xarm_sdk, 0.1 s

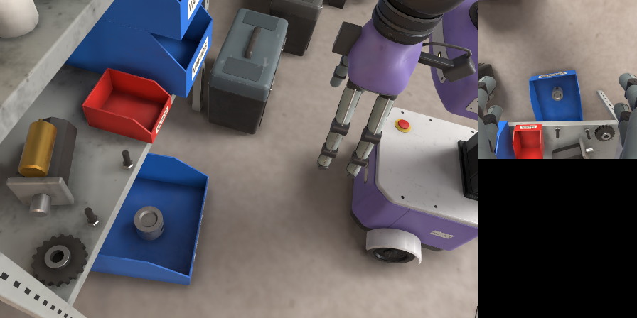R 343 328 318, 0 0 -100, 0 100 0, 126, tips 18 -74 147, 18 74 147, -18 74 147, -18 -74 147. Camera 447 673 677, 4 -55 -83, -96 -25 12
arm.set_servo_cartesian([343.1, 328.1, 318.2, 180.0, 0.0, 180.0])
arm.set_gripper_position(850)
arm.move_thumb(18.4, -73.8, 146.7)
arm.move_index(18.4, 73.6, 146.7)
arm.move_middle(-18.4, 73.6, 146.7)
arm.move_ring(-18.4, -73.6, 146.7)

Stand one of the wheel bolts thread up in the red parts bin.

arm.set_servo_cartesian([343.2, 328.2, 301.9, 180.0, 0.0, 179.9])
